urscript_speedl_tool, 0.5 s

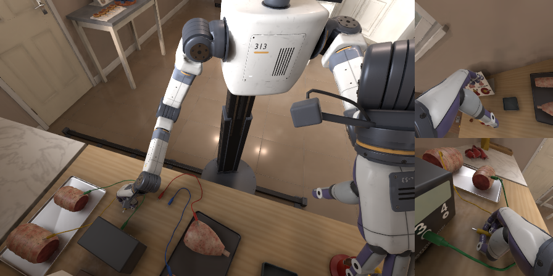R -339 852 271, -14 94 -32, -92 0 40, 2, tips 18 33 106, 19 56 108, 7 44 74, -10 40 66, -21 39 59. L 195 307 62, 0 100 0, -8 0 100, 96, tips 15 12 123, 21 -106 124, 4 -106 125, -13 -107 122, -28 -104 102. Base. Camera 848, 1 79 61, 100 -1 0

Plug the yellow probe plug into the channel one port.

speedl(in_tool([0.011, 0.000, -0.032, 0.00, 0.00, 0.00]), a=5) # right
rq_move(255) # right
set_thumb([0.000, 0.000, 0.002]) # right
set_index([0.000, -0.001, 0.002]) # right
set_middle([0.000, 0.000, -0.007]) # right
set_ring([0.000, 0.000, -0.009]) # right
set_little([0.003, 0.000, -0.007]) # right
speedl(in_tool([0.000, 0.000, 0.000, 0.00, 0.00, 0.00]), a=5) # left
rq_move(0) # left
set_thumb([0.000, 0.000, 0.000]) # left
set_index([0.000, 0.000, 0.000]) # left
set_middle([0.000, 0.000, 0.000]) # left
set_ring([0.000, 0.000, 0.000]) # left
set_little([0.000, 0.000, 0.000]) # left
set_base([0.000, 0.000, 0.000])
